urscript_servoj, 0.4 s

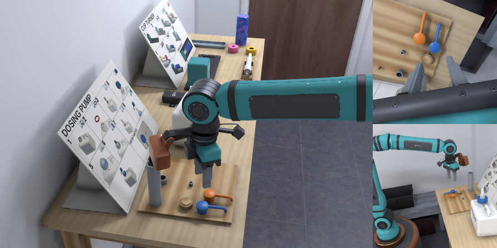R joints -9 -3 105 0 78 -38, 613 86 139, 0 0 -100, -73 68 0, 44. Camera 297 756 815, 39 -72 -57, -88 -47 -1
servoj([-0.1525, -0.0573, 1.8410, 0.0039, 1.3558, -0.6717])
rq_move(152)

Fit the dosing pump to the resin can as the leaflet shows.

servoj([-0.1532, -0.0397, 1.9362, 0.0047, 1.2408, -0.6709])
